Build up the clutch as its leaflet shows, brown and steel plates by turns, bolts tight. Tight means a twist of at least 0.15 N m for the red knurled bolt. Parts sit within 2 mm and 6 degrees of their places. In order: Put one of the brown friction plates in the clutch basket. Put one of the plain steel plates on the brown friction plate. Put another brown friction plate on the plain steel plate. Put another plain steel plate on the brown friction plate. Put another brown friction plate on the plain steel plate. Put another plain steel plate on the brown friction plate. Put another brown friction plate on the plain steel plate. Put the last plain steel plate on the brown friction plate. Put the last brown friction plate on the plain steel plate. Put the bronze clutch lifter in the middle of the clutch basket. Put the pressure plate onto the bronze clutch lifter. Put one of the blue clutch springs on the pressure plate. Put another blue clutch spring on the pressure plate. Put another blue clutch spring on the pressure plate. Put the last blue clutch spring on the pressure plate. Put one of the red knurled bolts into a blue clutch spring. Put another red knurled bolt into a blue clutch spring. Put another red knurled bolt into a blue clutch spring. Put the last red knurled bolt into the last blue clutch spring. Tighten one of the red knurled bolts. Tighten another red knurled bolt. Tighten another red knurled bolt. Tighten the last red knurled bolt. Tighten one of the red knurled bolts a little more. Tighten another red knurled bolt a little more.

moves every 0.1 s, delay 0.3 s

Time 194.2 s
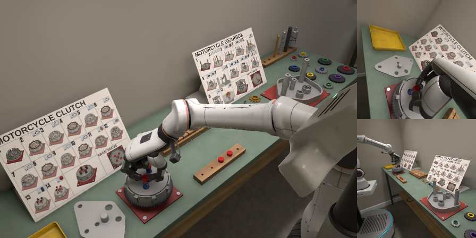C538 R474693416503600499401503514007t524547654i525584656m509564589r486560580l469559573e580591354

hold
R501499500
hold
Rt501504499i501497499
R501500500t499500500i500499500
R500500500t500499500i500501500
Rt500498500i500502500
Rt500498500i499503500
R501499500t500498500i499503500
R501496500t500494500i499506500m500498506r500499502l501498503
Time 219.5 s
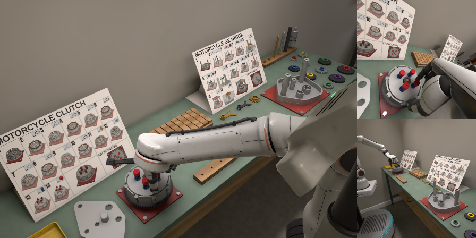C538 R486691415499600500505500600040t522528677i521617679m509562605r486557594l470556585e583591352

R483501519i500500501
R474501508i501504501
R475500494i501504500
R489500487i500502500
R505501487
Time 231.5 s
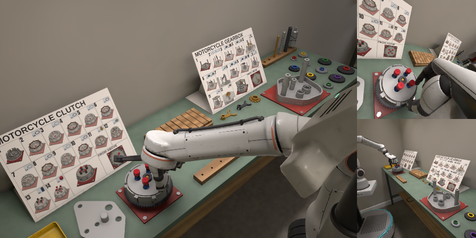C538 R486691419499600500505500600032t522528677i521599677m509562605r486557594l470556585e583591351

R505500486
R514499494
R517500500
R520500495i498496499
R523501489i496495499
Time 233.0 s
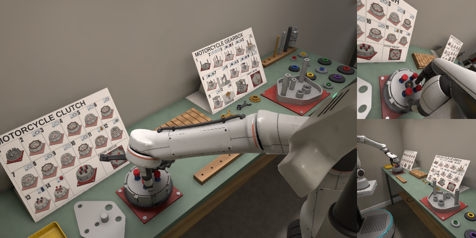C538 R479691417500600500506500600034t522528677i521605678m509562605r486557594l470556585e575591354

R519501495i498495499
R521502488i498493499
R524503494i495489499
R524503507i493481498
R505501515i497477498
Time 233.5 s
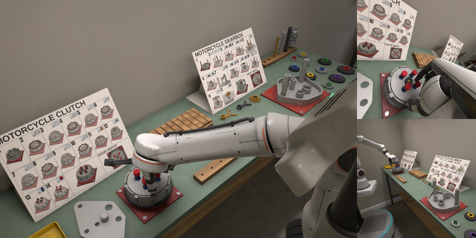C538 R483690414498600501502499600041t522528677i527619679m509562605r486557594l470556585e582591352

R485500520i500495499
R486501514i501503501
Ri501505501
R501498500
hold
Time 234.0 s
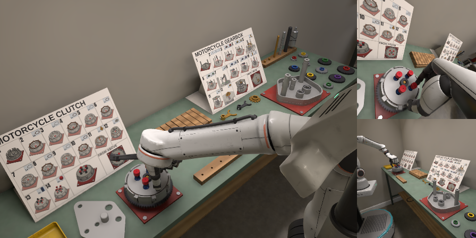C538 R484692421500600499505501600032t522528677i521601677m509562605r486557594l470556585e579591353

R501498500
R499488500
R494479500
R478484501
R463497503
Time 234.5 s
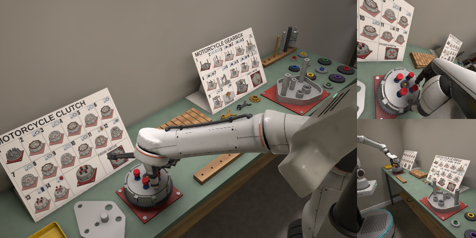C538 R483690421500600500506500600034t522528677i522605678m509562605r486557594l470556585e579591353

R464508504
R474513503
R488516501
R497511501
R501503500
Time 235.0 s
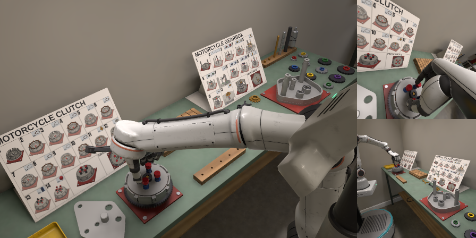C538 R468688422501600500506500600034t522528677i521605678m509562605r486557594l470556585e565593357

R499500498
R490499493
R483500489
R491500486
R505500487
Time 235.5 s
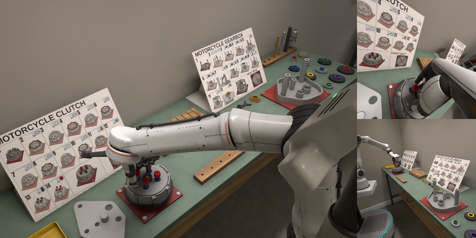C538 R465691421500600500505500600034t522528677i522605678m509562605r486557594l470556585e563594358

R514499494
R518500499i499496499
R519500494500501500500i498492499
R517499488i498489499
R516499495i500486499
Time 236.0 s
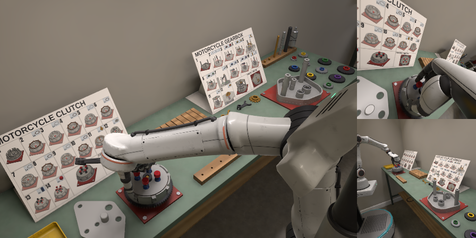C538 R466691417499600500504500600038t522528677i523613679m509562605r486557594l470556585e564593357

R513499507i501485499
R498500518i501494499
R482499520i500502500
R475499508i500504501
R478499494
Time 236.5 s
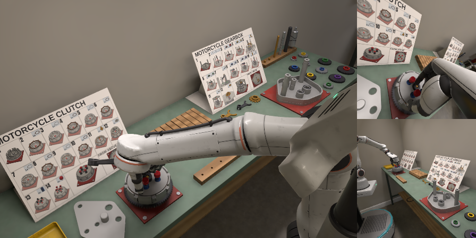C538 R471691419499600501505499600032t522528677i521600677m509562605r486557594l470556585e568592356

R491498486i500502500
R505498485
R514499493
R518500500i499496500
R519500495i498492499
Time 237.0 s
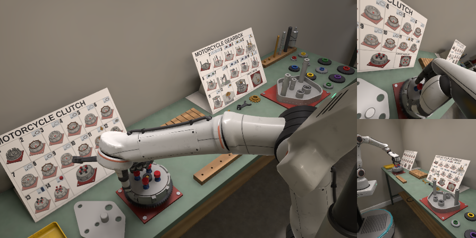C538 R463691417500600501505499600036t522528677i522608678m509562605r486557594l470556585e562594357

R517499488i499489499
R515500494i500486499
R512500507i501486499
R497500517i501492499
R482500520i500502500
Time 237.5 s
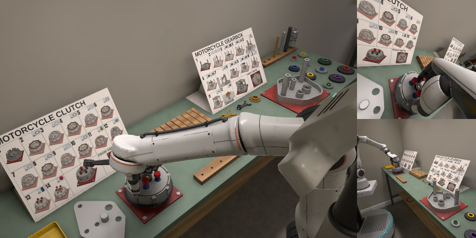C538 R471691415499600501505499600035t522528677i521606678m509562605r486557594l470556585e569592355

R475500509i500504500
R477500496i500504500
R491499487
R506499486
R515498493
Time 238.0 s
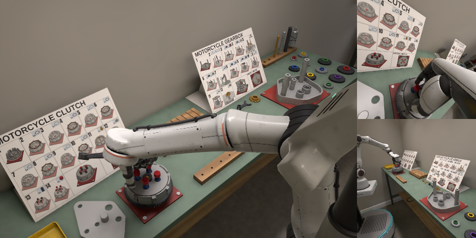C538 R463691420500600500505500600034t522528677i521604678m509562605r486557594l470556585e560594358

R518499499
R519499494i498493500
R517499488i499490500
R515499495i500487499
R511499508i501487499
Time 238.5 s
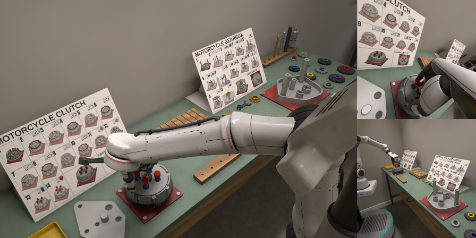C538 R467691418499600501505499600038t522528677i522612678m509562605r486557594l470556585e565593357

R496499517
R481499517i500502500
R474499507i500504500
R477499494
R491498486
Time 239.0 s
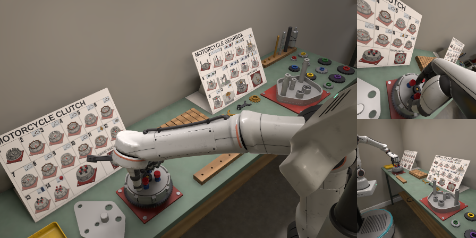C538 R468691421499600500505500600033t522528677i521602678m509562605r486557594l470556585e565593357

R506498485
R514499493
R517500499
R520501495i498495500
R521501488i498491499
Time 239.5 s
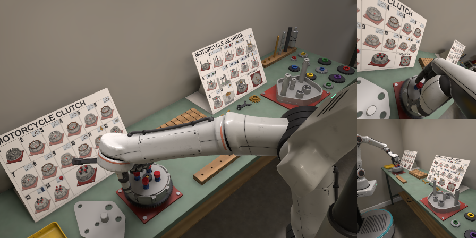C538 R463690417499600501504499600036t522528677i524608678m509562605r486557594l470556585e563594357

R518501494i498485499
R513500507i500483498
R498499519i501489499
R485499523i501500500
R486500515i500504501
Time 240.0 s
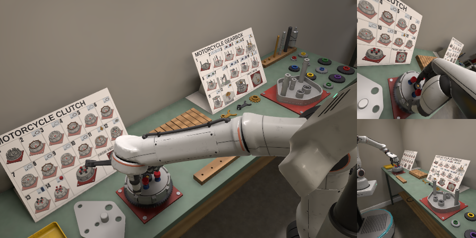C538 R472691416499600501505499600033t522528677i521602678m509562605r486557594l470556585e570592355

hold
hold
Ri500501500
R499500499
R489499495
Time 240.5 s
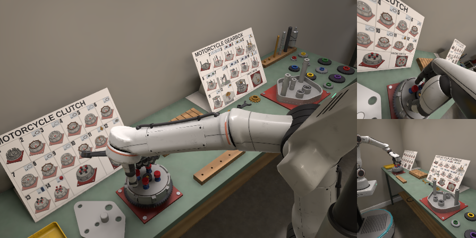C538 R467691423500600500505500600034t522528677i521604678m509562605r486557594l470556585e564593358

R481499490
R490499486
R505499485
R515499493
R517499500
